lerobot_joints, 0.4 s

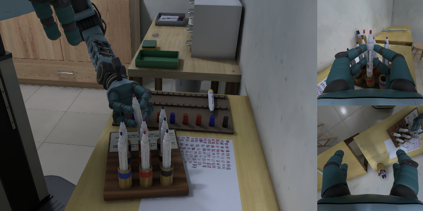R joints 92 37 -66 78 86 -115 -50, 536 -221 1137, 0 0 -100, 0 100 0, 112, tips 19 -66 131, 19 66 131, -19 66 131, -19 -66 131. L joints -9 26 -33 106 36 6 63, 485 47 895, 83 -56 -1, -56 -82 -13, 11, tips 19 14 130, 19 -13 131, -19 -14 131, -19 13 131. Torso joints 723. Base. Camera 822 -383 1241, -47 72 -51, 84 55 0
{"right_j1.pos": 92.2, "right_j2.pos": 36.5, "right_j3.pos": -65.9, "right_j4.pos": 77.5, "right_j5.pos": 86.0, "right_j6.pos": -115.2, "right_j7.pos": -49.5, "right_grip.pos": 100, "right_thumb_x.pos": 18.6, "right_thumb_y.pos": -65.9, "right_thumb_z.pos": 131.2, "right_index_x.pos": 18.6, "right_index_y.pos": 65.7, "right_index_z.pos": 131.2, "right_middle_x.pos": -18.6, "right_middle_y.pos": 65.7, "right_middle_z.pos": 131.2, "right_ring_x.pos": -18.6, "right_ring_y.pos": -65.7, "right_ring_z.pos": 131.2, "left_j1.pos": -8.7, "left_j2.pos": 26.0, "left_j3.pos": -33.0, "left_j4.pos": 105.6, "left_j5.pos": 36.3, "left_j6.pos": 6.3, "left_j7.pos": 62.7, "left_grip.pos": 10, "left_thumb_x.pos": 18.6, "left_thumb_y.pos": 13.6, "left_thumb_z.pos": 130.3, "left_index_x.pos": 18.6, "left_index_y.pos": -13.5, "left_index_z.pos": 130.8, "left_middle_x.pos": -18.6, "left_middle_y.pos": -14.0, "left_middle_z.pos": 130.6, "left_ring_x.pos": -18.6, "left_ring_y.pos": 13.2, "left_ring_z.pos": 131.0, "t1.pos": 723.0, "forward.pos": 0.0, "left.pos": 0.0, "turn_left.pos": 0.0}

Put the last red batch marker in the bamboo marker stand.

{"right_j1.pos": 92.2, "right_j2.pos": 36.5, "right_j3.pos": -65.9, "right_j4.pos": 77.5, "right_j5.pos": 86.0, "right_j6.pos": -115.2, "right_j7.pos": -49.5, "right_grip.pos": 100, "right_thumb_x.pos": 18.6, "right_thumb_y.pos": -65.8, "right_thumb_z.pos": 131.2, "right_index_x.pos": 18.6, "right_index_y.pos": 65.7, "right_index_z.pos": 131.2, "right_middle_x.pos": -18.6, "right_middle_y.pos": 65.7, "right_middle_z.pos": 131.2, "right_ring_x.pos": -18.6, "right_ring_y.pos": -65.7, "right_ring_z.pos": 131.2, "left_j1.pos": -6.9, "left_j2.pos": 28.0, "left_j3.pos": -34.4, "left_j4.pos": 103.6, "left_j5.pos": 39.6, "left_j6.pos": 8.4, "left_j7.pos": 67.2, "left_grip.pos": 0, "left_thumb_x.pos": 18.6, "left_thumb_y.pos": 3.9, "left_thumb_z.pos": 126.6, "left_index_x.pos": 18.6, "left_index_y.pos": 2.6, "left_index_z.pos": 123.9, "left_middle_x.pos": -18.6, "left_middle_y.pos": 1.5, "left_middle_z.pos": 124.0, "left_ring_x.pos": -18.6, "left_ring_y.pos": -3.4, "left_ring_z.pos": 123.7, "t1.pos": 723.0, "forward.pos": -0.1, "left.pos": 0.0, "turn_left.pos": 0.0}
